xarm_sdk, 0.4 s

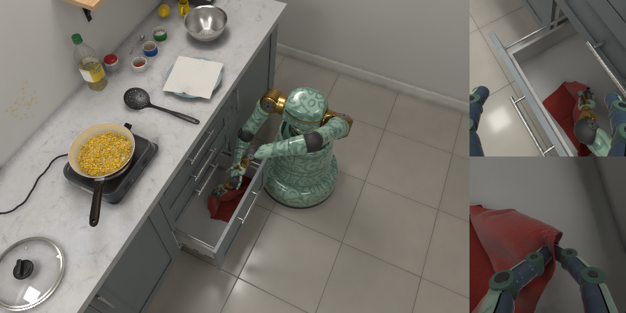R 481 -328 309, 40 -59 -70, -25 -81 53, 0, tips 0 -1 97, 0 5 99. L 535 -170 686, 49 -34 -80, -57 -82 0, 83, tips 0 48 97, 0 -48 97. Camera 1258 266 2193, -47 -27 -84, -45 89 -3
right.set_servo_cartesian([481.4, -328.5, 309.1, 142.7, -28.4, 2.5])
right.set_gripper_position(0)
right.move_thumb(0.0, -1.2, 96.9)
right.move_index(0.0, 4.6, 98.9)
left.set_servo_cartesian([534.5, -170.0, 685.5, 180.0, -36.8, -35.0])
left.set_gripper_position(850)
left.move_thumb(0.0, 48.2, 96.5)
left.move_index(0.0, -47.9, 96.5)

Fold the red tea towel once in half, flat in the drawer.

right.set_servo_cartesian([481.3, -328.2, 308.7, 142.8, -28.4, 2.5])
right.move_thumb(0.0, 14.9, 86.9)
right.move_index(0.0, -21.4, 81.6)
left.set_servo_cartesian([534.4, -170.1, 685.5, 180.0, -36.8, -35.0])
left.move_thumb(0.0, 47.5, 96.4)
left.move_index(0.0, -47.8, 96.6)
